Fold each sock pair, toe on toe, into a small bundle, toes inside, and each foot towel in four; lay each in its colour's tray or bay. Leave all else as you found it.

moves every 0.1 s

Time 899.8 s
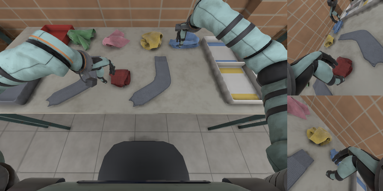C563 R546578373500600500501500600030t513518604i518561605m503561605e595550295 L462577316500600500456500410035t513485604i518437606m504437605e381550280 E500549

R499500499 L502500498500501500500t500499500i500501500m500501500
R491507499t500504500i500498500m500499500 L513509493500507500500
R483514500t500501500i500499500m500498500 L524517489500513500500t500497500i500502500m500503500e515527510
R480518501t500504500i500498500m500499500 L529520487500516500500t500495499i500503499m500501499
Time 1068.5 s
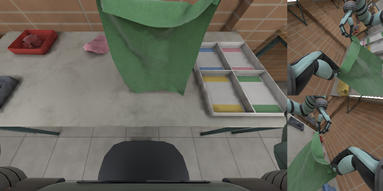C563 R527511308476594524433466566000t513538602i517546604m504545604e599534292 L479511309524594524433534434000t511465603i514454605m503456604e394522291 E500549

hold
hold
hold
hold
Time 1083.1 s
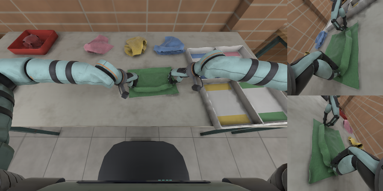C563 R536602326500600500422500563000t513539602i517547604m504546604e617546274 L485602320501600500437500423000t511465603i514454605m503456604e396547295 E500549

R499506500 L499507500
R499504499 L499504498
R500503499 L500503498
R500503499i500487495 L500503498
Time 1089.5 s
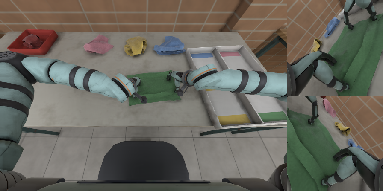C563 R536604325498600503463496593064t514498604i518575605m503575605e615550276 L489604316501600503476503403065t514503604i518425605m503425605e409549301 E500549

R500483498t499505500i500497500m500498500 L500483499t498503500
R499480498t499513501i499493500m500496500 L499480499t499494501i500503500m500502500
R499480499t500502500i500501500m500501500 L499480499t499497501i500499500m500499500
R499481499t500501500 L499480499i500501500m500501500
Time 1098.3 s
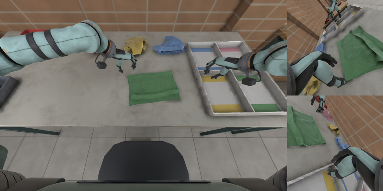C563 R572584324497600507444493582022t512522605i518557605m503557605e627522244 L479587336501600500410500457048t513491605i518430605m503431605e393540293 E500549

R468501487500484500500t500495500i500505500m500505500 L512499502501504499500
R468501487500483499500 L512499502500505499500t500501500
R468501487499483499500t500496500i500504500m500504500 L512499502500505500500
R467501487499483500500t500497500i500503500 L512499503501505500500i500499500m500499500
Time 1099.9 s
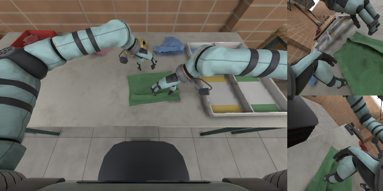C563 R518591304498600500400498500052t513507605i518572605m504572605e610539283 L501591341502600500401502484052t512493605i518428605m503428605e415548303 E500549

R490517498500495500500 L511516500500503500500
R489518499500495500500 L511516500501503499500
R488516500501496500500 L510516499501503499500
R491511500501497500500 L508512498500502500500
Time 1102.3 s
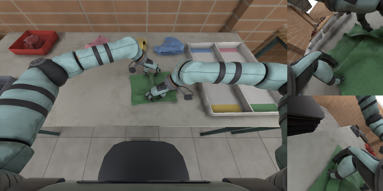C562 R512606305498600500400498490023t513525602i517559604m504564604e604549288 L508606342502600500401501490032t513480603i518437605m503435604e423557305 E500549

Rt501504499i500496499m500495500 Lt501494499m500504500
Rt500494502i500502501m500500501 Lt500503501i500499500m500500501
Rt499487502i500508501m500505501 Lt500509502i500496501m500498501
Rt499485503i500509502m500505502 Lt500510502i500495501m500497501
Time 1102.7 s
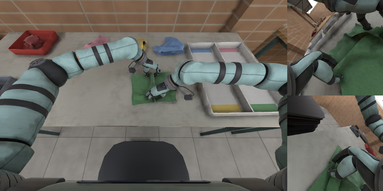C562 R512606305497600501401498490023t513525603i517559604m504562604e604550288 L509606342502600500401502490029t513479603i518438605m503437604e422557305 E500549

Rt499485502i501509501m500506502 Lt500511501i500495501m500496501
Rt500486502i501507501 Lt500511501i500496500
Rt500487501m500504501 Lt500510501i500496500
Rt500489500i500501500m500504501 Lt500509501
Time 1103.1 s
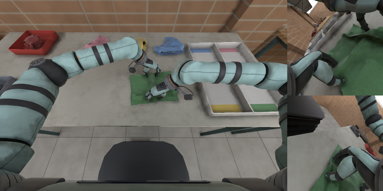C562 R512606305498600501400498490040t512514605i518568606m504566605e604549289 L509606342502600500401502490040t513486604i518433605m503433605e423557305 E500549

Rt500493500i500496500m500501501 Lt500505500i500501500m500501500
Rt501504500i500498500m500500501 Lt500497500i500503500
Rt501514499i499494499m500497500 Lt501489498i500507499m500503499
Rt502522496i499491498m500494499 Lt501482497i500510498m500505499
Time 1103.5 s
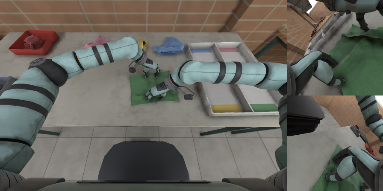C562 R512606305498600501400498490036t512515604i518564605m504565605e604549288 L508606342501600500401501490036t513484604i518436605m503435605e423557305 E500549

Rt503527493i499487497m500492498 Lt502476494i499514497m500507498
Rt502520495i500489498m500492499 Lt501481496m500507499
Rt501510498m500494500 Lt501488497i500509499m500506500
Rt499499502i500498501 Lt500498501i500504500
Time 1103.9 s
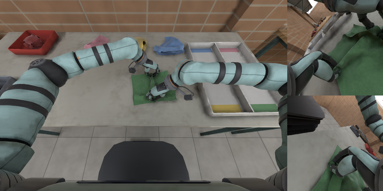C563 R512606305498600500401498490004t514538599i517553603m504556603e604550288 L509606342502600500401502490006t514464600i517448603m503443603e422557304 E500549

Rt499495503i500501501m500498501 Lt499503502i500501501
Rt499494502i500502501 Lt499504502m500501501
Rt499493502i500503501m500501501 Lt499506502i500498501m500500501
Rt499490503i500505502m500503502 Lt499510502i500495501m500498501
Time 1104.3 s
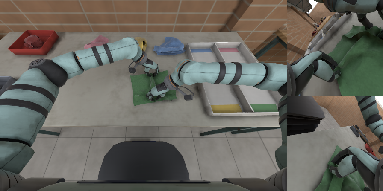C563 R512606305498600501401498490010t513531602i517553604m504555603e604550288 L509606342502600500401502490010t513468602i517448604m503445604e422557304 E500549

Rt499488503i501506502m500504502 Lt499512502i501494501m500497501
Rt500488502i501506502m500504502 Lt499512502i501493501m500496501
Rt500488502i501506501m500504502 Lt499511502i501494501m500497501
Rt500489502m500504502 Lt500510502i500495501m500497501
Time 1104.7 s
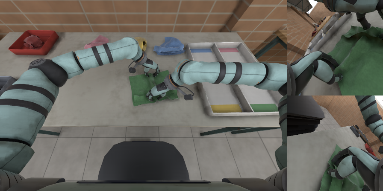C562 R512606305498600501400498490020t513524604i518557605m504557604e604549288 L509606342502600500401502490022t513477603i518442605m503442605e422557305 E500549

Rt500491501i500505500 Li500497501m500498501
Ri500503500m500504501 Lt500508501
Rt501493500i499500500 Lt500507501i500499501
Ri500498500
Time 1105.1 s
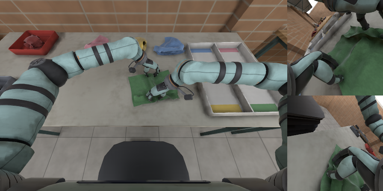C562 R512606305498600501400498490028t512519604i518561605m504558605e604549288 L509606342502600500401502490029t513481604i518440606m503440605e423557305 E500549

Rt501497501i500499500m500502501
Rt501505499i500497499m500499500
R500503500499500501500t501512499i500494499m500497500 L499503499500500499500t500504501i499500500m500500501
R501503499499500504500t501516497i500492498m500496499 L498503499501500496500t500503501
R501503499499500507500t501515496i500492498m500495499 L497503499501500493500t500499501i500503500m500503500
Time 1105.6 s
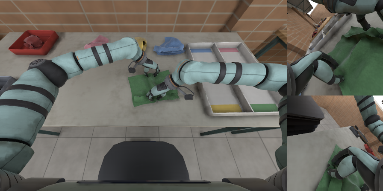C562 R512606305496600500401497490020t513524603i518556604m504557604e605550287 L509605342503600500401503490030t512482605i517440606m503440606e421558304 E500549

Rt502513496i499492498m500494499 Lt501495499i500506499m500503499
R500501500t501505499i500496500m500496500 Lt501487497i500511497m500506498
Rt500499501i500500501 Lt502482495i500513496m500507497
Rt500497502i500501501 Lt501488497i500508498m500504499
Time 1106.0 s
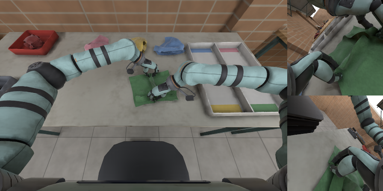C563 R512606305491600499401491490002t514535601i518550604m504551603e607552286 L508606342508600501401508490011t513471602i517450603m503446604e420559303 E500549

Rt499496502i500502501m500500501 Lt500497500i500502500
Rt499495502i500502501 Lt499503501i500499501
Rt499495502i500502501m500500501 Lt499503502
R500501499500500500500t499494502i500502501m500501501
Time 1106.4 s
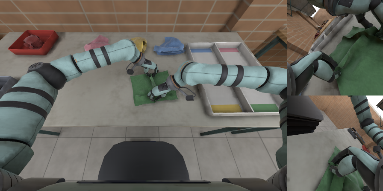C563 R512606305491600499401491490004t514534602i517551604m504551604e606552286 L508606342508600501401508490006t514468602i517451604m503447604e420560303 E500549

Rt499493502 Lt500502501i500501500m500501500
Rt500497501i500499500 Lt500497499i500504499m500503500
Rt500502500i500496499m500499500 Lt501493498i500507498m500505499
Rt501509497i500492497m500497499 Lt501486494i500511496m500507498
Rt502516493i500488495m500495498 Lt502485494i499512496
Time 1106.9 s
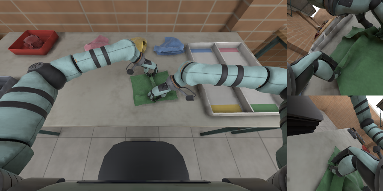C563 R512606305491600499401491490002t513535602i517549604m504550604e607552286 L508606342509600501401509490002t514467602i518453604m503450604e420560303 E500549

Rt502516493i500489496m500494498 Lt502485493i499512495m501506498
Lt502484493
Ri499490496 Li500512495m500506498
Rt502515494i498489496m500495499
Rt502515493 Lt502483493i499513495
R500501500
Rt503516493i500488495m501494498 Lm501506498
Ri500487495 Li500514494
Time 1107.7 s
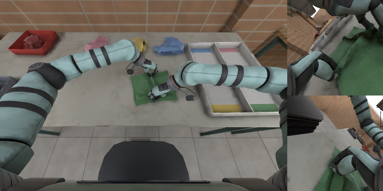C562 R512606305491600499401491490000t513537602i517547604m503548604e607552286 L508606342509600501401509490001t513466602i517454604m503452604e420560303 E500549

Lt502482493
Lt502482492m500506497
Rt502517492 Lm500507497
R500499499m500493497 L500499499
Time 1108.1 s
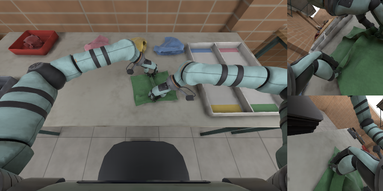C562 R512606305491600499401491490000t514537602i519547605m504548604e607552286 L508606342509600501401509490000t515466603i520454605m504453604e420560303 E500549

R500493499 L500493499
R500487499i498487494 L499487499
R499483499 L499483499t501481492e498490503
R499482498e500488503 L499482498e499490503
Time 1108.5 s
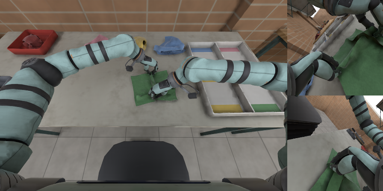C563 R512600304491600499401491490000t513537602i518547605m504547604e607548285 L508600341508600501401508490000t515466603i520454605m504453604e419556303 E500549

R500483499 L499483498e499491502
R500483500 L500483498i496515493m500507497
R500484499 L500484498t500481491
R500487499 L499487499
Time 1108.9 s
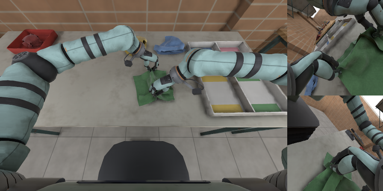C563 R512593304491600499401491490000t513537602i518547605m504547604e607543285 L508594341508600501401508490000t515467603i521454605m504453604e418551304 E500549

Lt500480491
R499498499 L500497499
hold
hold
Lm500507497
hold
L499499499
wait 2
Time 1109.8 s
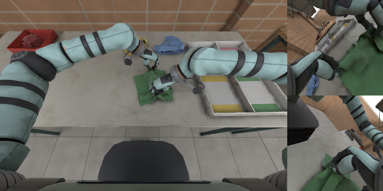C563 R512592304491600499401491490000t513537602i518547605m504547604e607542285 L508592341508600500401508490000t515467603i521454605m504454605e418551304 E500549

R499489498 L500488499500501500500
R498479498500501499500 L500478499
R499474498 L500476499
R499473498 L501477499500501501500
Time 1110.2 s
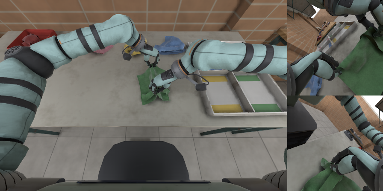C563 R512585304492600499401492491000t513537602i518547605m504547604e607538285 L508585341508600500401508491000t515467603i521455605m504454605e418547304 E500549

R500474499500501499500 L501477498
R501475500 L502476498
R500476499 L502475498500501501500
R499476498 L501476498
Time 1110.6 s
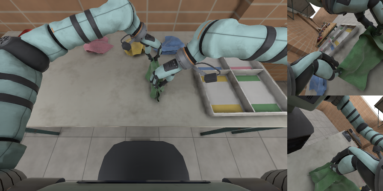C563 R512574304493600500401493492000t513537602i518547605m504547604e607531285 L509575341507600500401507492000t515467603i521455605m504454605e420541305 E500549

R499477498500501499500 L501476499
R498478499 L501476500500501500500
R498478499501501499500 L501476500500501501500
R499478499 L501476500
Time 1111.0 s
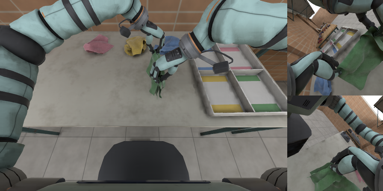C563 R512564304494600500400494493000t513537602i518547605m504547604e607526284 L510565341506600500400506493000t515467603i521455605m504454605e422535306 E500549

R500486499 L501485499
R500495499 L500495498
hold
hold
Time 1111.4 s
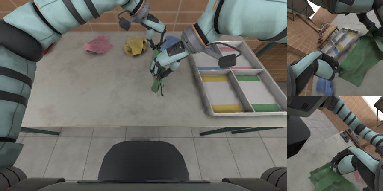C563 R512561304494600500400494494000t513537602i518547605m504547604e606524284 L510561341505600500400505493000t515467603i521455605m504454605e422533306 E500549

L499498499
hold
hold
hold
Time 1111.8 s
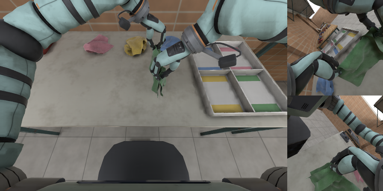C563 R512561304494600500400494494000t513537602i518547605m504547604e606524284 L510561341506600500400506493000t515467603i521455605m504454605e422533306 E500549

hold
hold
B500499500
B500494500
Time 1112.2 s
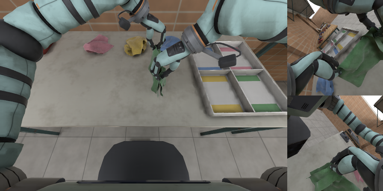C563 R512561304494600500400494494000t513537602i518547605m504547604e607524284 L510561341506600500400506493000t515467603i521455605m504454605e423533306 E500549

B499485500
R502499498500500500500 B498476500
B497468501
B497459501
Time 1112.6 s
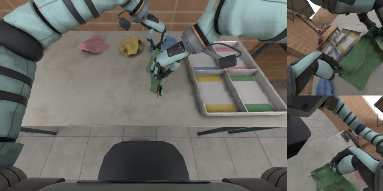C563 R512561304495600500400495494000t513537602i518547605m504547604e607524284 L510561341506600500400506493000t515467603i521455605m504454605e424532305 E500549

R502498499 B497452500
B496446500
B495441501
B495437501
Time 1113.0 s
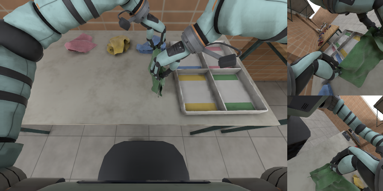C563 R512561304495600500400495494000t513537602i518547605m504547604e610524284 L510561341506600500400506493000t515467603i521455605m504454605e427533305 E500549

B495435501
B495433501
B495433500
B495433501
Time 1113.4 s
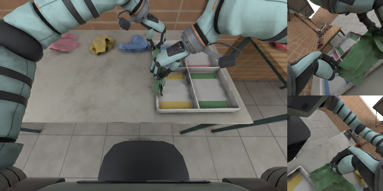C563 R512561304494600500400494494000t513537602i518547605m504547604e610524284 L510561341506600500400506493000t515467603i521455605m504454605e426533305 E500549

B495437501
B496440500
B496445500
B496452501
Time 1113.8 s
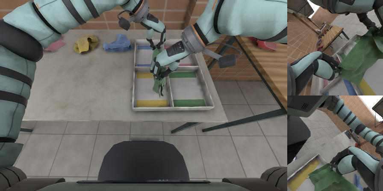C563 R512561304494600500400494494000t513537602i518547605m504547604e605524284 L510561341505600500400505493000t515467603i521455605m504454605e422533306 E500549

B497459501
B498466500
B498474500
B499483501
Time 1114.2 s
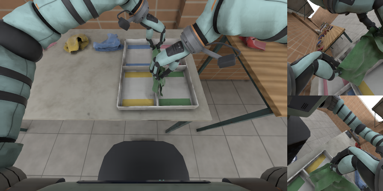C563 R511561304494600500400494494000t513537602i518547605m504547604e605524284 L509561341505600500400505493000t515467603i521455605m504454605e421533305 E500549

B499493500
hold
hold
hold
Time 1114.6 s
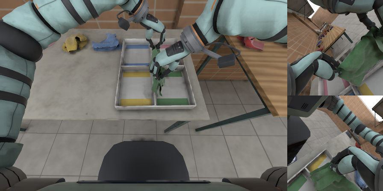C563 R512561304494600500400494494000t513537602i518547605m504547604e606524284 L509561341506600500400506493000t515467603i521455605m504454605e422533306 E500549

hold
hold
hold
hold
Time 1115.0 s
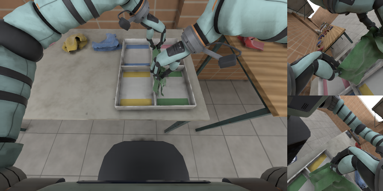C563 R512561304494600500400494494000t513537602i518547605m504547604e606524284 L510561341505600500400505493000t515467603i521455605m504454605e422533306 E500549

hold
hold
hold
hold
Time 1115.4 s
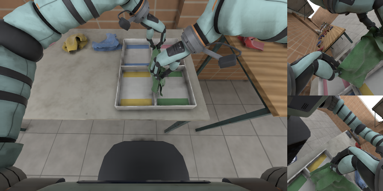C563 R512561304494600500400494494000t513537602i518547605m504547604e606524284 L510561341506600500400506493000t515467603i521455605m504454605e423533306 E500549

hold
hold
hold
hold
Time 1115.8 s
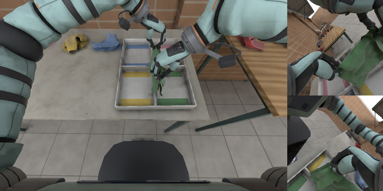C563 R512561304494600500400494494000t513537602i518547605m504547604e606524284 L510561341506600500400506493000t515467603i521455605m504454605e422533306 E500549

hold
hold
hold
hold
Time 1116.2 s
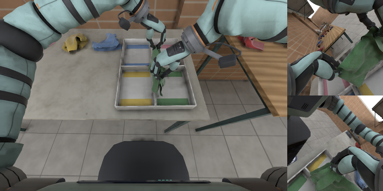C563 R512561304494600500400494494000t513537602i518547605m504547604e606524284 L510561341506600500400506493000t515467603i521455605m504454605e422533306 E500549

hold
R500508498500501499500 L504509498500501501500
R502517497500501498500 L508519496500502502500
R504521497500501498500 L509522496500502502500
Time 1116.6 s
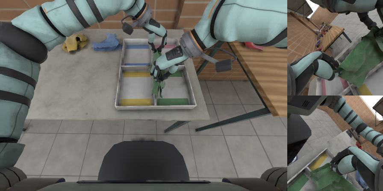C563 R513565303496600500400496494000t513537602i518547605m504547604e607526284 L512566340504600500400504495000t515467603i521455605m504454605e424535306 E500549

R504521497500502498500 L509521497500501503500
R504521497500502498500 L508520498501501503500
R506520497501502498500 L507519498501502502500
R510515498500501500500 L509515498500501503500
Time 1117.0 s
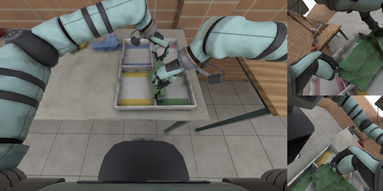C563 R515575302498600500400498497000t513537602i518547605m504547604e608530283 L515576340500600500400500497000t515467603i521455605m504454605e428539307 E500549

R515509500500500502500 L513509498500500503500
R516507500500500503500 L515506499500500503500
R515508499500500503500 L515507499500500504500
R515507499500500504500 L514507498500500504500
